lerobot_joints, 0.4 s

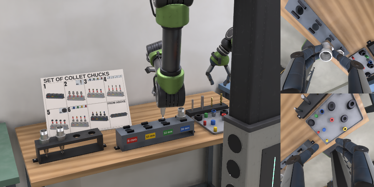R joints 24 -4 115 38 -96 117, 446 -308 1053, 0 0 -100, -66 -75 0, 43, tips 0 -31 146, 12 29 147, -12 29 147. L joints -25 5 103 19 -75 149, 486 -8 1038, -2 3 -100, 54 -84 -4, 22, tips 0 19 144, 12 -20 146, -12 -21 147. Torso joints 821. Base. Camera -957 954 1690, 81 -47 -35, -51 -86 -3
{"right_j1.pos": 23.7, "right_j2.pos": -3.7, "right_j3.pos": 115.2, "right_j4.pos": 38.0, "right_j5.pos": -95.7, "right_j6.pos": 116.7, "right_grip.pos": 34, "right_thumb_x.pos": 0.0, "right_thumb_y.pos": -30.8, "right_thumb_z.pos": 145.6, "right_index_x.pos": 11.5, "right_index_y.pos": 29.5, "right_index_z.pos": 146.6, "right_middle_x.pos": -11.5, "right_middle_y.pos": 29.5, "right_middle_z.pos": 146.6, "left_j1.pos": -25.5, "left_j2.pos": 5.2, "left_j3.pos": 103.2, "left_j4.pos": 19.2, "left_j5.pos": -75.4, "left_j6.pos": 148.9, "left_grip.pos": 17, "left_thumb_x.pos": 0.0, "left_thumb_y.pos": 18.6, "left_thumb_z.pos": 144.5, "left_index_x.pos": 11.5, "left_index_y.pos": -19.9, "left_index_z.pos": 146.2, "left_middle_x.pos": -11.5, "left_middle_y.pos": -20.6, "left_middle_z.pos": 146.8, "t1.pos": 821.0, "forward.pos": 0.0, "left.pos": 0.0, "turn_left.pos": 0.0}

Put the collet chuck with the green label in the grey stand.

{"right_j1.pos": 23.7, "right_j2.pos": -3.7, "right_j3.pos": 115.2, "right_j4.pos": 38.1, "right_j5.pos": -95.7, "right_j6.pos": 116.7, "right_grip.pos": 34, "right_thumb_x.pos": 0.0, "right_thumb_y.pos": -30.3, "right_thumb_z.pos": 145.9, "right_index_x.pos": 11.5, "right_index_y.pos": 29.8, "right_index_z.pos": 146.7, "right_middle_x.pos": -11.5, "right_middle_y.pos": 29.8, "right_middle_z.pos": 146.7, "left_j1.pos": -26.4, "left_j2.pos": 4.1, "left_j3.pos": 94.8, "left_j4.pos": 20.0, "left_j5.pos": -66.0, "left_j6.pos": 146.5, "left_grip.pos": 6, "left_thumb_x.pos": 0.0, "left_thumb_y.pos": 1.8, "left_thumb_z.pos": 137.4, "left_index_x.pos": 11.5, "left_index_y.pos": -4.7, "left_index_z.pos": 140.7, "left_middle_x.pos": -11.5, "left_middle_y.pos": -3.8, "left_middle_z.pos": 140.8, "t1.pos": 821.2, "forward.pos": -0.1, "left.pos": -0.1, "turn_left.pos": 0.0}
